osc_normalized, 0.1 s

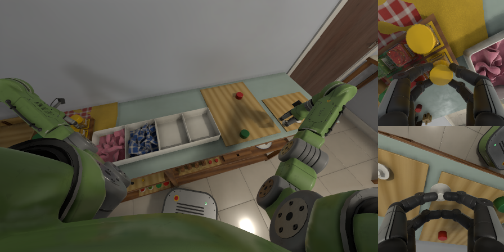R 588 -457 78, 16 15 -98, -69 73 0, 8, tips 18 -12 130, 18 12 130, -18 6 127, -18 -6 128. L 341 661 113, 0 0 -100, -10 -100 0, 30, tips 19 23 146, 18 -23 146, -18 -23 146, -18 23 146. Base. Head 9 57. Camera 101 11 664, 53 8 -84, 15 -99 0

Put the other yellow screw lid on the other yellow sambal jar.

[0.000, 0.000, 0.000, 0.000, 0.000, 0.000, 1.00, 0.000, 0.000, 0.000, 0.000, 0.000, 0.000, 0.000, 0.000, 0.000, 0.000, 0.000, 0.000, 0.000, 0.000, 0.000, 0.001, -0.006, -0.341, 0.76, 0.000, -0.007, 0.000, 0.000, 0.013, -0.003, 0.000, 0.013, -0.003, 0.000, -0.013, -0.003, 0.000, 0.000, 0.000, 0.000, 0.000]
